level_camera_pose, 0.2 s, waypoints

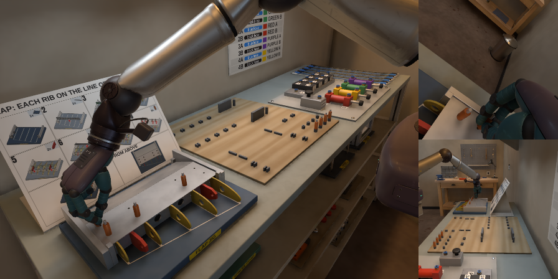R -241 361 409, 1 100 -1, -67 0 -74, 0, tips 13 47 121, 25 53 124, 5 48 122, -10 43 56, -22 41 51. Base. Camera 444, -3 46 89, 100 7 0
R440590352501600499433500426000t500500500i500500500m500500500r500500500l500500500 B500500500

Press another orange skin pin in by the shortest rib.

R440592353502600500433501426000t504516492i497491496m500493496
